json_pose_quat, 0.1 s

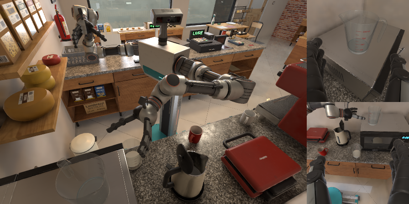R 525 -83 587, 25 87 -42, 96 -27 2, 126, tips 0 -75 145, 23 74 147, 0 74 147, -23 74 147. L 693 446 416, 94 16 -31, 17 -98 0, 126, tips 0 75 145, 23 -74 147, 0 -74 147, -23 -74 147. Base. Camera 841 726 824, -54 -56 -63, -72 69 1
{"right": {"position": [0.525, -0.083, 0.587], "rotation": [0.319, -0.665, -0.515, -0.436], "gripper": 0.126, "thumb": [0.000, -0.075, 0.145], "index": [0.023, 0.074, 0.147], "middle": [0.000, 0.074, 0.147], "ring": [-0.023, 0.074, 0.147]}, "left": {"position": [0.693, 0.446, 0.416], "rotation": [0.051, -0.805, -0.070, -0.586], "gripper": 0.126, "thumb": [0.000, 0.075, 0.145], "index": [0.023, -0.074, 0.147], "middle": [0.000, -0.074, 0.147], "ring": [-0.023, -0.074, 0.147]}, "base": [0.000, 0.000, 0.000]}

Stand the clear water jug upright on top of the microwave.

{"left": {"position": [0.694, 0.446, 0.416], "index": [0.023, -0.075, 0.147], "middle": [0.000, -0.073, 0.147], "ring": [-0.023, -0.073, 0.147]}}
